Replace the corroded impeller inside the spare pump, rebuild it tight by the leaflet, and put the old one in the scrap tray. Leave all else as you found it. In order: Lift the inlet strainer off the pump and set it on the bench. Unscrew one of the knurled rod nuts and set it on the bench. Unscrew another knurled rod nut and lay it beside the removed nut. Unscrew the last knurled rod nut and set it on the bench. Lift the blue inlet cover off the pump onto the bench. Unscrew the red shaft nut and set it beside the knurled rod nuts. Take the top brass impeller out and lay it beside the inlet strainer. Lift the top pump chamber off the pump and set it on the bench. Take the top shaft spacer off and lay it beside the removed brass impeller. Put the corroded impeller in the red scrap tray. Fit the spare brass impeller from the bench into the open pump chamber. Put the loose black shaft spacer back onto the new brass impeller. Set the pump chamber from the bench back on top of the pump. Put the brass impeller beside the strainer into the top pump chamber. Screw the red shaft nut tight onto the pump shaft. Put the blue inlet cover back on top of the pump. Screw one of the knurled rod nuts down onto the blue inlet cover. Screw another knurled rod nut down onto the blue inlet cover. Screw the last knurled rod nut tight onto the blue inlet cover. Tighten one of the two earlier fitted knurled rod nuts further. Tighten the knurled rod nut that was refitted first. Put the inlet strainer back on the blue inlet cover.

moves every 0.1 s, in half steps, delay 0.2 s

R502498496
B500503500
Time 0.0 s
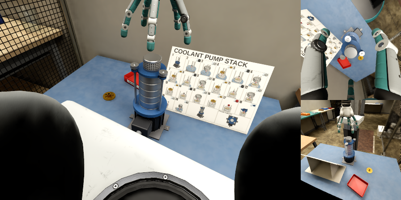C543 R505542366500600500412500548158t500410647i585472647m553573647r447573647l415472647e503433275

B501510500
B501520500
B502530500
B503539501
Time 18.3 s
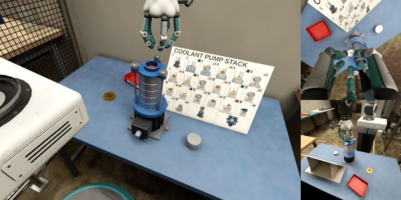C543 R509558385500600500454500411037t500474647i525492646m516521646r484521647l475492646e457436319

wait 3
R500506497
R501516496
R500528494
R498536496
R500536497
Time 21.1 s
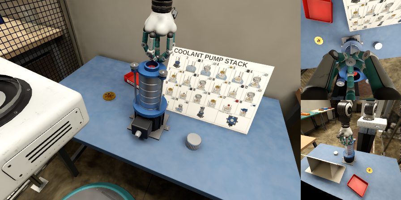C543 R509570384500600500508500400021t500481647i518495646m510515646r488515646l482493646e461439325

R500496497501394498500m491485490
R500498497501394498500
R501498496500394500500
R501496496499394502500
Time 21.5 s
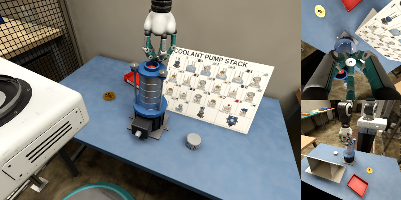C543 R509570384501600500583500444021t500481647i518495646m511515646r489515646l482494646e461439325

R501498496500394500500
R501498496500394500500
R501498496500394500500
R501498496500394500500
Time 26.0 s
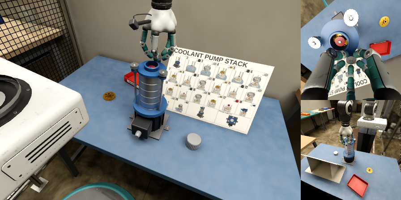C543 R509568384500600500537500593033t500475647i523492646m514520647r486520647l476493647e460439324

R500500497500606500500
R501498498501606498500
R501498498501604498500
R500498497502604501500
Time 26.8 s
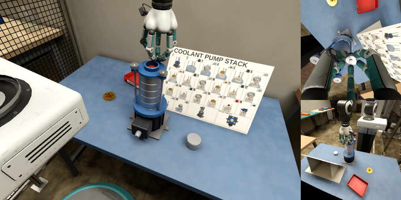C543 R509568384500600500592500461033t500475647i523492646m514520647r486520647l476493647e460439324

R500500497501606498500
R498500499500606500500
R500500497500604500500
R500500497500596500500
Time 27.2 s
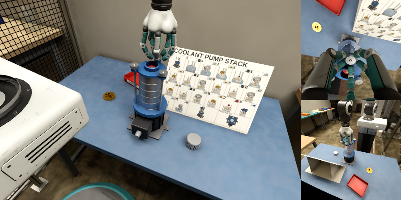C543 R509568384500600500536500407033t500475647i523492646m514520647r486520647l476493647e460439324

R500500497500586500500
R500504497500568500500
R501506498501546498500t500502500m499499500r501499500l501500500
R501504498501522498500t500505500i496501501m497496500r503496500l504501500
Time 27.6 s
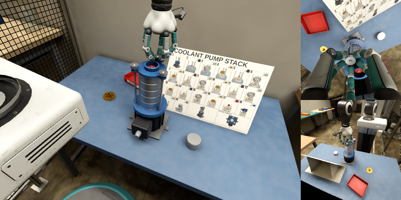C543 R509569384500600500469500405033t500475647i523492646m514520647r486520647l476493647e460439324

R500502497500502500500t500506500m497495500l505501500
R498500496500484500500t500506500i495502500m497495500r503496500l505501500
R500498497500470500500t500501500i494502500m497495500r500499500l501500500
R500498497500452500500t500500499i494502499m499499499
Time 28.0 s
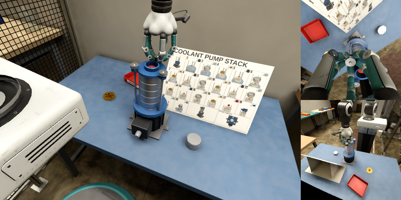C543 R509570384500600500457500410025t500479647i520493647m512516647r488517647l479493647e461439325

R500500497500430500500t500507497i494502497m496494497r505494497l507503497
R500500497500412500500t500512494i489503493m493489493r509489493l513505493
R498498499500402500500t500516492i483504489m490484489r512485489l519507489
R500498497500396500500i482503489m490484489r512486489
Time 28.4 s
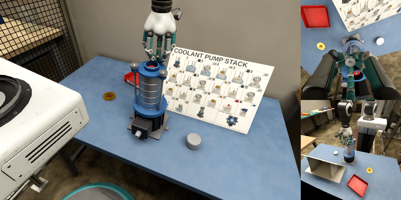C543 R509570384501600500498500400022t500480647i518495647m510515647r488515647l480493647e461439325

R500498497500394500500r513487490
R500498497500394500500
R500498497500394500500
R498496496500396500500
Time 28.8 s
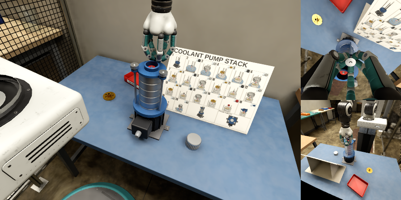C543 R509570384501600500561500421021t500481647i517495646m510514647r489515646l482494646e461439325

R498496496500396500500
R500498497499394502500
R501498496499394502500
R501498496500394500500
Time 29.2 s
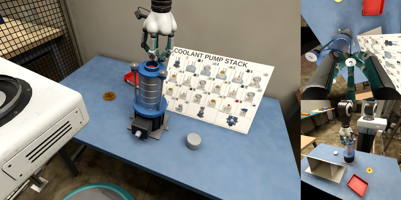C543 R509570384500600500600500498021t500481647i518495646m511515647r489515646l483493646e461439325

R501498496500394500500i481502490m488485489l516506491
R501498496500394500500
R501498496500396500500
R501498496500396500500
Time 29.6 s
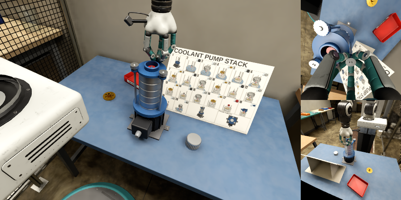C543 R509570384500600500572500570021t500481647i518495646m511515647r490515646l482494646e461439325

R501498496500394500500
R501498496500394500500
R501498496500394500500i481503489r510485490l517505491
R501496496500396500500
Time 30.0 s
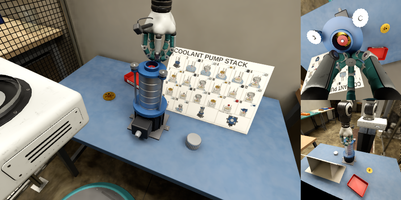C543 R509570384500600500501500600021t500481647i518495646m511515647r490515646l482495646e461439325

R501496496500396500500
R501498496500394500500
R503498497500394500500
R503498497500394500500
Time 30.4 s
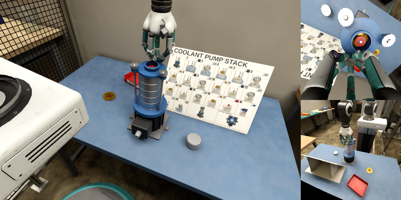C543 R508570384500600500430500571021t500481647i517495646m510515647r489515646l482494646e461439325

R503498497501394498500
R501498498501396498500
R501498498500402500500i482501490m490484489l517505490
R501498498500410500500t500514493i483502490m490485490r511486490
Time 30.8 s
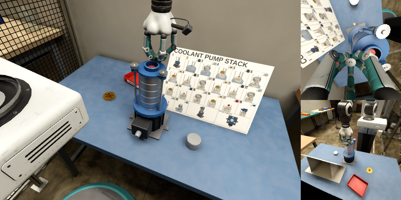C543 R509570384500600500400500499021t500481647i517495646m510515647r489515646l482494647e461439325

R500498497500428500500t500507497i491501496m495493496r505493496l508503496
R500498497500450500500t500499500i500501500m499500500r500499500l500500501
R500498497500472500500i501500500m501500500r500501500l499500500
Rm501501500r500501500
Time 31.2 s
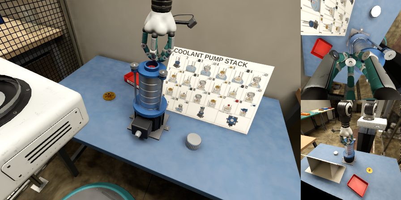C543 R509570384500600500418500443021t500481647i518495647m510515647r488515647l481494647e461439325

Rt500500499i500499499r500501499l499500499
Rt500499499i501499499m501501499r499501499
Rt500495499i504498499m504505499r497504499l495499499
Ri504498500r498503500l496499500
R500496497500510500500t500497500m505506500l497499500
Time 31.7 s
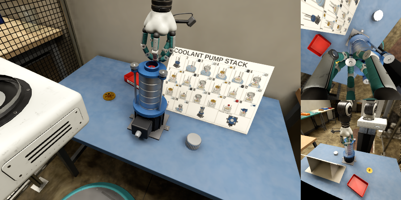C543 R509569384500600500423500436025t500479647i520495647m511516647r487517647l480493647e461439325

R500492497500526500500i501499501m505506502l500500501
R500492497501548498500t500501500
R500496497501570498500
R500498497500588500500m502504502
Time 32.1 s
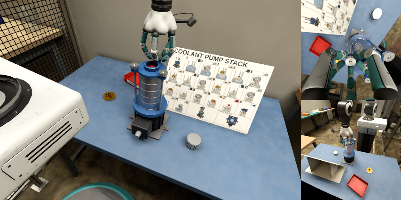C543 R509569384500600500419500441032t500475646i523493646m514518645r485519646l476492646e460439324

R500498497502598501500m501503502
R501496498502604501500m499500501
R501496498500606500500m498497500
R500496497500606500500m498497499
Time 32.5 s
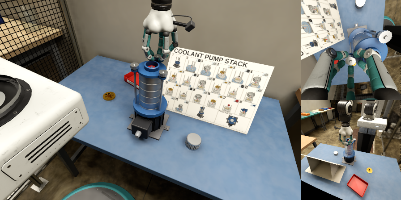C543 R509568384500600500400500502035t500476646i523493647m517523647r485520646l477492647e460439324

R500498497500606500500
R500498497500606500500
R501498498500606500500
R501498498500606500500
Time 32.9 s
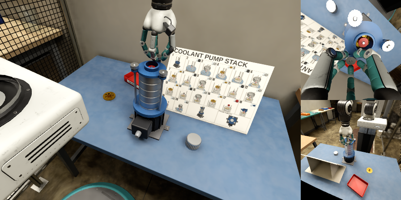C543 R509568384500600500432500573033t500476646i523493647m515521647r485520646l477492647e460439324

R500498497500604500500
R500498497500604500500
R500498497500606500500
R500498497501606498500
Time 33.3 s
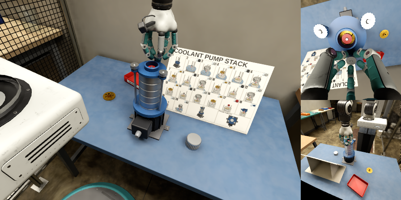C543 R509568384500600500495500600033t500476646i523493647m515520647r485520646l477492647e460439324

R500498497501606498500
R500498497502606501500
R500500497502606501500
R501500498500604500500
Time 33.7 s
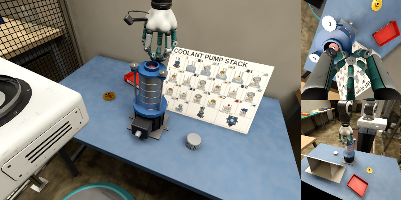C543 R509568384501600500575500567033t500476646i523493647m515520647r485520646l477492647e460439324

R500498497500604500500
R500498497500606500500
R500498497500606500500
R500500497500606500500
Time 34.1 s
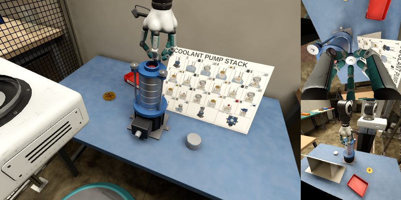C543 R509568384500600500600500494033t500476646i523493647m515520647r485520646l477492647e460439324

R500500497501606498500
R500500497501606498500
R498498499500606500500
R500500497500604500500
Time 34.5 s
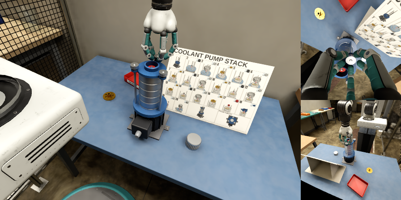C543 R509568384500600500565500424033t500476646i523493647m515520647r485520646l477492647e460439324

R501500498501598498500
R501500498501590498500
R500502497500572500500
R500506497500550500500i499500500l501500500
